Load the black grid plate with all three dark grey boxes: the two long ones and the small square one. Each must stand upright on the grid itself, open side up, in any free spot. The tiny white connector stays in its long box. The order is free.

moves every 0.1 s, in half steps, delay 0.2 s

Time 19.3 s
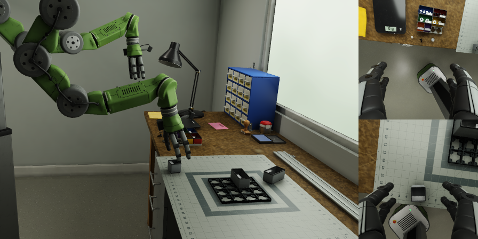C515 R501607543524597507534499406101t519441647i518559647m482558647r482441646e413556516 L450554651516598491525487404126t518574647i518426647m482426647r482574647e381516612

hold
hold
R496498498
hold
R496500500
hold
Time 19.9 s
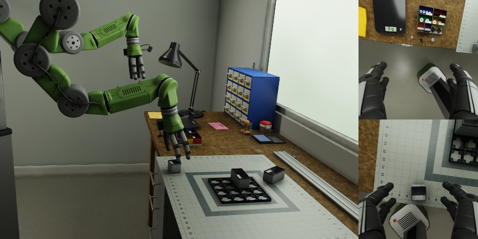C515 R501607543523597507534499406101t519441647i518559647m482558647r482441646e413556516 L450554651516598491525487404126t518574647i518426647m482426647r482574647e381516612

hold
R494510497t500504500i500497500m500497500r500504500
R489524495t500509500i500491500m500491500r500509500
R487542493502502498500t500512500i500488500m500488500r500513500
R489550493i500488500m500488500r500513500
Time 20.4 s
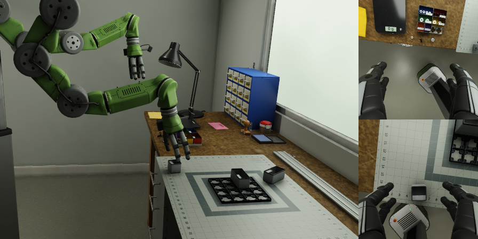C515 R501609543523597507534499406097t519444647i518557646m482556646r482444646e412557515 L450554651516598491525487404126t518574647i518426647m482426647r482574647e381516612

R491546495502500498500t500505500i500488500m500488500r500513500
R494532497t500504500i500495500m500495500r500506500
R496514498t500505500i500495500m500495500r500505500
Rt500507500i500496500m500496500
R498498500t499500500i500494500m500494500r500506500
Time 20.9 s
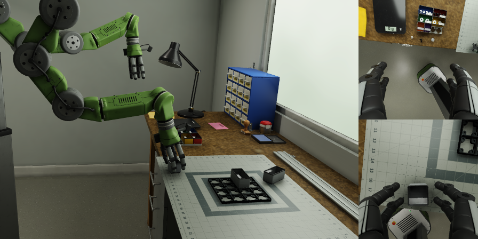C515 R499619542524597508533500406070t519456647i518542646m482541646r482460646e410559515 L450554651516598491525487404126t518574647i518426647m482426647r482574647e381516612

Rt500503500i500488499m500489499r500511499
Rt500505500i500496500m500497500r500503500
R500500500t500511499i500494500m500494500r500505500
R500502502502500500500t500512500i500491501m500491501r500508501
Rt500512500i500490500m500490500r500510500
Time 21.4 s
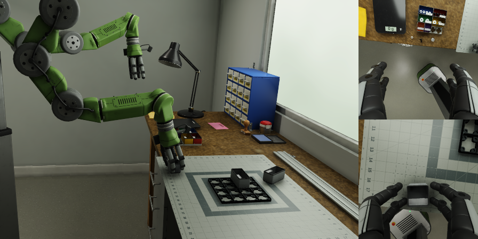C515 R499619542524597508533500406053t519463647i518532646m482532646r482468646e410559515 L450554651516598491525487404126t518574647i518426647m482426647r482574647e381516612

Rt500504500i500495500m500495500r500504500
hold
R498498498t500504499i500492498m500492498r500508498
R500484498t500508497i500487496m500487496r500513496
R504466496t500510497i500486495m500485495r500516495
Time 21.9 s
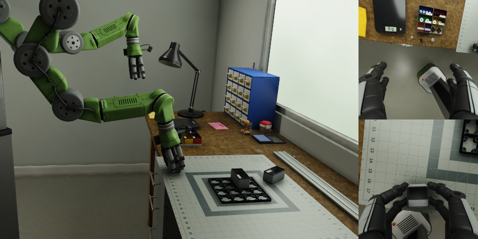C515 R499620542524597509533500406038t519472647i518526647m482527647r482472647e410559515 L450554651516598491525487404126t518574647i518426647m482426647r482574647e381516612

R521448486500504500500i500487496
R540444476500506500500r500515496
R565458462500510500500m500486496
R582482452500512500500
R592496447500512500500
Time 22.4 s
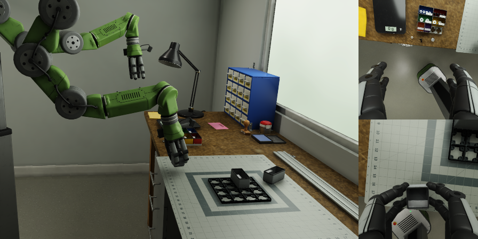C515 R506610539525596509531501405034t519474646i518524646m482526646r482473646e417557516 L450554651516598491525487404126t518574647i518426647m482426647r482574647e381516612

R590500450500512500500
R584508452498510498500
R574518457498510498500
R555520467
R534518479500504498500
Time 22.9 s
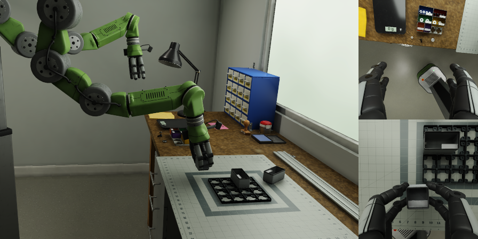C515 R529611526524597506521501402034t519474646i518524646m482526646r482473646e438553516 L450554651516598491525487404126t518574647i518426647m482426647r482574647e381516612

R515510489
hold
hold
hold
R500510502500500502500
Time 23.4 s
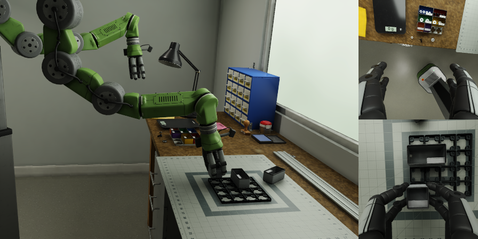C515 R536614522525597505518500402034t519474646i518524646m482526646r482473646e442552515 L450554651516598491525487404126t518574647i518426647m482426647r482574647e381516612

R502522502499500506500
R502522500499500506500
R500514500
R496508500
R496506500
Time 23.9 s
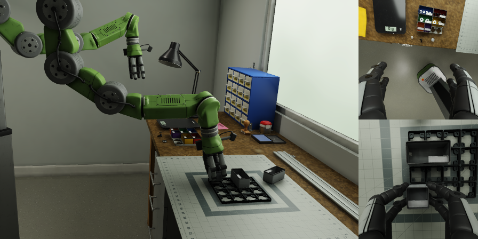C515 R536618522522598504518500402034t519474646i518524646m482526646r482473646e445552515 L450554651516598491525487404126t518574647i518426647m482426647r482574647e381516612

hold
Re502508500
hold
hold
Rt500506499i500491498m500489498r500511498
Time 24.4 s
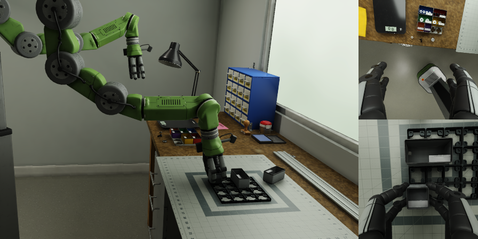C515 R536619522522597504518500402034t519474646i518524646m482526646r482473646e445553515 L450554651516598491525487404126t518574647i518426647m482426647r482574647e381516612

R496498498t500502499i500497499m500496499r500504499
R496496498t500499500i500501500m500501500r500499500
R496494498t500499500i500501500m500501500r500499500
R498478500t500498500i500501500m500502500r500498500
R500458500t500498500i500502500m500502500r500498500
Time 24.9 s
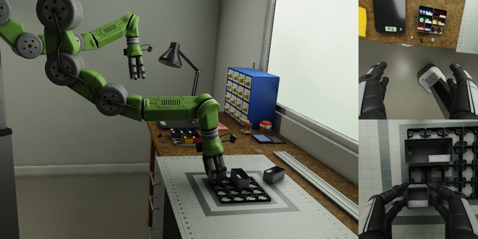C515 R536619522522597504518500402037t519473646i518526646m482527647r482472647e445553515 L450554651516598491525487404126t518574647i518426647m482426647r482574647e381516612

R502432500t500495500i500507500m500506500r500495500
R508412501502496498500t500489500i500512500m500511500r500490500
R526404504505488491500t500489500i500513500m500512500r500489500
R549406508507482487500
R567414510508478483500
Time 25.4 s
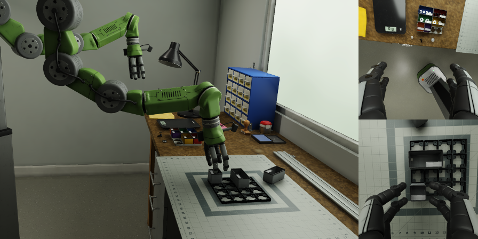C515 R538604523523597506520501402055t519464646i518535646m482536647r482464647e446549515 L450554651516598491525487404126t518574647i518426647m482426647r482574647e381516612

R577422511510474481500
R577426511510474481500
R577424511508474481500
R578422513508474479500
R578424513510474479500
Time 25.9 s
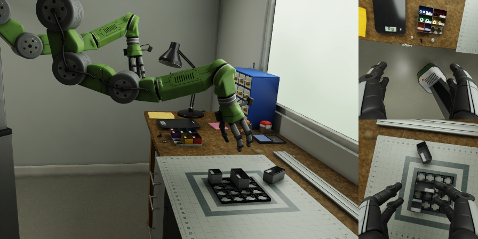C515 R557583526535592519541504409066t519459646i518541646m482541647r482459647e460539513 L450554651516598491525487404126t518574647i518426647m482426647r482574647e381516612

R577424511510476479500
R577426509510476481500
R575428511508478481500
R569434510506482483500
R553446509505488489500
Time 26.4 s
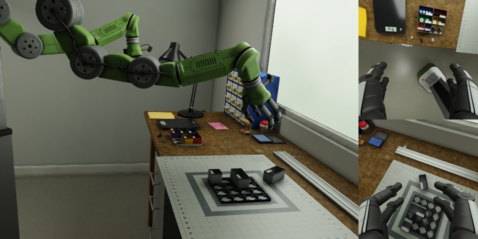C515 R578564529543583536561502421066t519459646i518541646m482542647r482459647e476523510 L450554651516598491525487404126t518574647i518426647m482426647r482574647e381516612

R535460505
R514478503
hold
hold
hold
